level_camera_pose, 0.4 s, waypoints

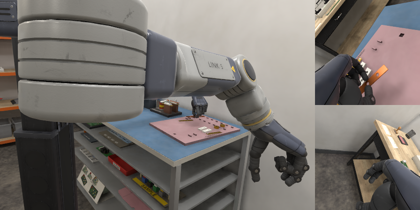R 253 253 412, 0 100 0, 100 0 -3, 49, tips 15 14 125, 24 79 126, 6 78 125, -10 40 66, -21 40 60. L 227 365 1164, -1 100 0, -17 0 99, 3, tips 18 -33 106, 18 -60 107, 6 -44 69, -10 -41 62, -21 -40 55. Base. Camera 428, 1 25 97, 100 -4 0
R563563353500600500600500497049t500500500i500500500m500500500r500500500l500500500 L557591541499600500483500599003t500500500i500500500m500500500r500500500l500500500 B500500500

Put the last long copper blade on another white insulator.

Rm500499500l500500499 L549580553498600499442500582000t501496499i501505499r500500499
